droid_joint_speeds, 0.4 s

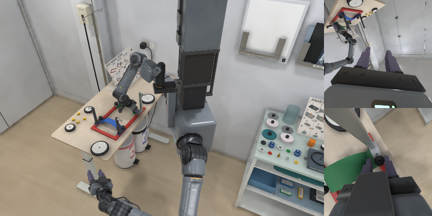R joints -56 128 6 105 -62 11 -87, 279 -546 936, -42 -27 -87, -55 84 0, 37. L joints 23 58 -9 113 -49 25 35, 515 200 1220, 37 -92 -16, 85 26 45, 44. Torso joints 479. Base. Camera 284 913 2228, -11 -74 -66, -99 15 -1

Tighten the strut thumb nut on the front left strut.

[0.29, 0.10, -0.45, 0.72, 0.45, -1.25, -1.30, 0.74, 0.01, 0.00, 0.00, 0.00, 0.00, 0.00, 0.00, 0.53, 0.000, 0.000, 0.000, 0.000]
